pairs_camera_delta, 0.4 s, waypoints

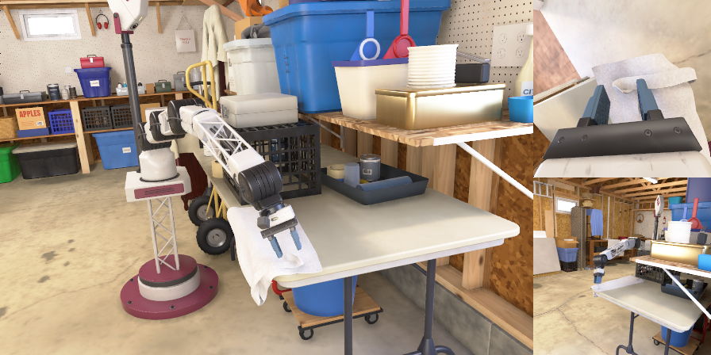R 57 185 1093, 39 92 -3, -91 39 11, 43. Camera 1270, -6 -96 -27

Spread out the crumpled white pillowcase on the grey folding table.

position x=+4 y=+11 z=+0 rotation rx=-0.5 ry=-1.0 rz=-0.1 grip=-2
